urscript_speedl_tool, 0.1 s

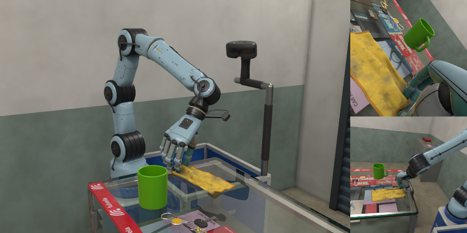R 22 450 1123, -13 98 12, -58 3 -81, 29, tips 18 33 147, 25 79 148, 5 81 149, -15 78 145, -33 81 130. Camera 1370, 0 25 97, 100 0 0

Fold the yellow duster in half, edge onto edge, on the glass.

speedl(in_tool([0.000, 0.000, 0.000, -0.03, 0.00, 0.01]), a=5)
rq_move(194)
set_thumb([-0.003, -0.035, 0.015])
set_index([0.000, 0.026, 0.007])
set_middle([0.000, 0.000, 0.000])
set_ring([0.000, 0.000, 0.000])
set_little([0.000, 0.000, 0.000])
